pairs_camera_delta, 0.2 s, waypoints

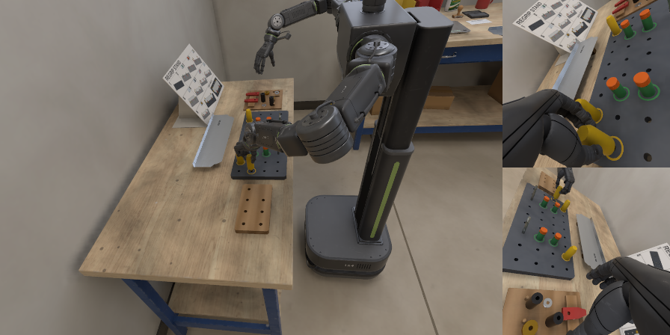R 78 -487 1329, 11 73 68, -67 56 -49, 81, tips 13 -10 103, 18 89 104, 3 90 105, -11 90 102, -24 88 86. L -6 -34 1009, 12 72 68, 62 49 -62, 20, tips 13 -21 104, 20 -54 106, 6 -55 105, -8 -35 47, -18 -35 43. Base. Camera 1593, -11 -73 -68

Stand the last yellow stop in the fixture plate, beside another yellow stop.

R: position x=+0 y=+0 z=+0 thumb thumb_x=+0 thumb_y=+0 thumb_z=+0 index index_x=+0 index_y=+0 index_z=+0 little little_x=+0 little_y=+0 little_z=+0 | L: position x=+0 y=+2 z=+3 rotation rx=+0.6 ry=+0.1 rz=-0.2 grip=-14 thumb thumb_x=+2 thumb_y=-14 thumb_z=-3 index index_x=-1 index_y=+8 index_z=-2 middle middle_x=+0 middle_y=+6 middle_z=-2 ring ring_x=+0 ring_y=+0 ring_z=+0 little little_x=+0 little_y=+0 little_z=+0 | base forward=+0 left=+0 turn_left=+0.0
